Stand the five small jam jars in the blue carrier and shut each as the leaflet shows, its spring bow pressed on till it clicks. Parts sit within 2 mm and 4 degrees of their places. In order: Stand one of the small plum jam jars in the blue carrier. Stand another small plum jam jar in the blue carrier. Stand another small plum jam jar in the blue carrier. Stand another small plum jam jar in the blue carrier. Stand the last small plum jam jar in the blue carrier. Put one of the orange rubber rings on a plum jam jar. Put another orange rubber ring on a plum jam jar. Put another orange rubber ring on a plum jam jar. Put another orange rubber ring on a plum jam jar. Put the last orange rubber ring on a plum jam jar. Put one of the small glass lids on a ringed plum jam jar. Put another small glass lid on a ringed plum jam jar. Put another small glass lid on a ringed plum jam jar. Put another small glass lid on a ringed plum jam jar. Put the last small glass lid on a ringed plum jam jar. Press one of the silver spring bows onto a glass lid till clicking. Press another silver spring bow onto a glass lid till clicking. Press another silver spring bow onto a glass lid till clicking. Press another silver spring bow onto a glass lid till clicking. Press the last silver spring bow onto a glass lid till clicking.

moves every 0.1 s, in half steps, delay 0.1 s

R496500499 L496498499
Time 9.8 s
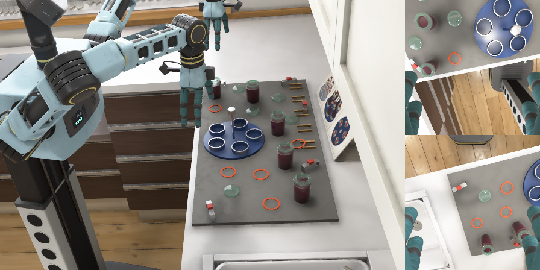C536 R482678522500600500527500596112t519434631i519566631m481566631r481434631e421622474 L497679627500600500473500404112t519566631i519434631m481434631r481566631e429638659

B501503501
B504510505
B507519509
B510529514
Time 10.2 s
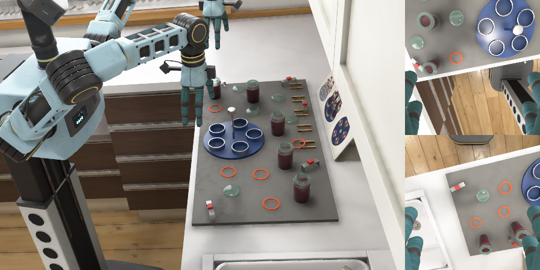C536 R483678524500600500526500596112t519434631i519566631m481566631r481434631e422623477 L497679629500600500474500404112t519566631i519434631m481434631r481566631e429638661

R504500509 B513538517
B516545521
B518550524
B519553525
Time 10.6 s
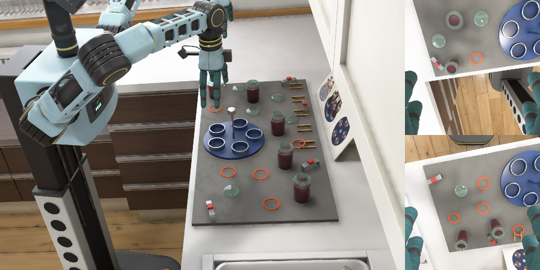C536 R497678550500600500520500598112t519434631i519566631m481566631r481434631e440623499 L504679656500600500480500402112t519566631i519434631m481434631r481566631e434638683

B519556526
B519556526
B519554526
B518551524
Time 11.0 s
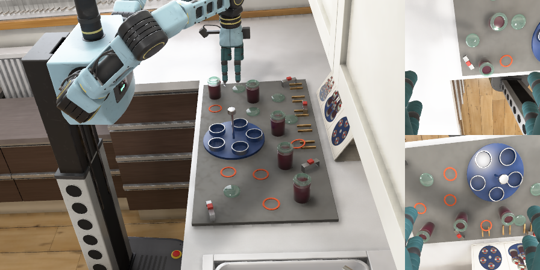C536 R509678577500600500513500599112t519434631i519566631m481566631r481434631e453622519 L509679683500600500487500401112t519566631i519434631m481434631r481566631e437638702

B516546522
R496498493 B514539518
B511531515
B508522510
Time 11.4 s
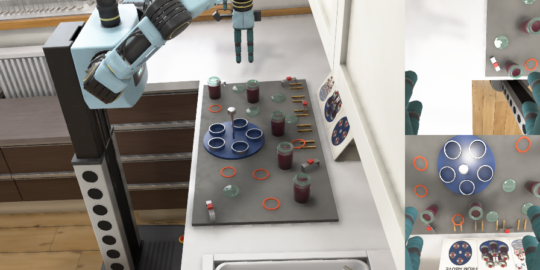C536 R519678603500600499507501600112t519434631i519566631m481566631r481434631e467622541 L512680709500600500493500400112t519566631i519434631m481434631r481566631e438638724

B504512506
hold
hold
hold
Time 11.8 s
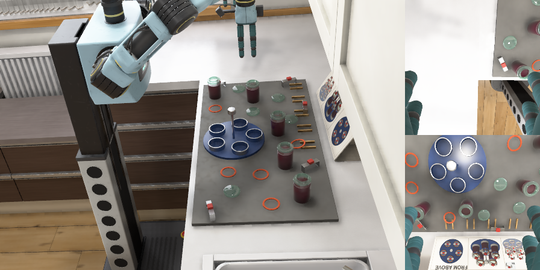C536 R520678608500600500506500600112t519434631i519566631m481566631r481434631e471622548 L512679714500600500494500400112t519566631i519434631m481434631r481566631e439637730

hold
hold
hold
hold
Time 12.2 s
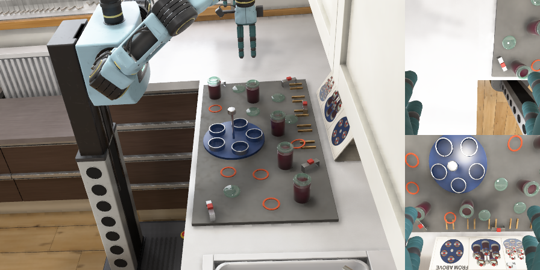C536 R521678608500600500506500600112t519434631i519566631m481566631r481434631e471623549 L512679714500600500494500400112t519566631i519434631m481434631r481566631e439638730

hold
hold
hold
hold
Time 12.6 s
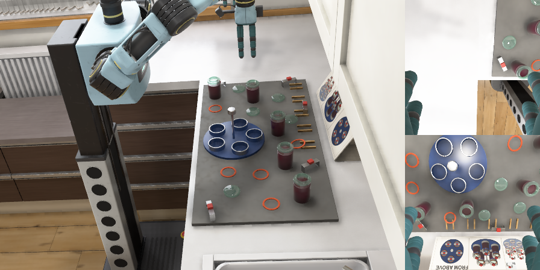C536 R520678608500600500506500600112t519434631i519566631m481566631r481434631e471622549 L512679714500600500494500400112t519566631i519434631m481434631r481566631e439638730

L498500499
hold
R497508497e501510502 L497506497e502506499
R497522495e501526502 L497520497e502522499
